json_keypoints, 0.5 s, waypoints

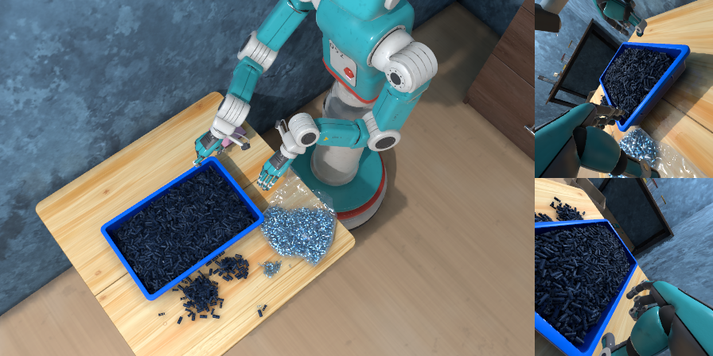R 446 -65 633, 0 0 -100, 100 -8 0, 30, tips 10 4 72, 10 58 73, 4 29 49, -6 27 43, -14 26 39. L 344 52 612, 0 0 -100, -100 0 0, 63, tips 10 8 81, 14 -69 82, 3 -70 83, -8 -70 80, -19 -69 68. Camera 765 482 1818, -30 -32 -90, -77 64 3
{"right": {"points": [445.8, -64.7, 753.0, 421.0, -62.8, 633.0, 470.8, -67.0, 633.1], "thumb": [9.8, 3.5, 72.1], "index": [9.9, 58.1, 72.8], "middle": [4.1, 28.9, 48.8], "ring": [-6.2, 26.8, 43.1], "little": [-14.3, 25.7, 39.1]}, "left": {"points": [343.8, 52.3, 732.1, 301.8, 52.4, 612.2, 385.2, 52.4, 612.0], "thumb": [9.9, 7.6, 81.3], "index": [13.9, -69.4, 82.1], "middle": [2.7, -69.7, 82.7], "ring": [-8.3, -70.3, 80.2], "little": [-18.6, -68.6, 67.6]}}

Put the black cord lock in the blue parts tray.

{"done": true}
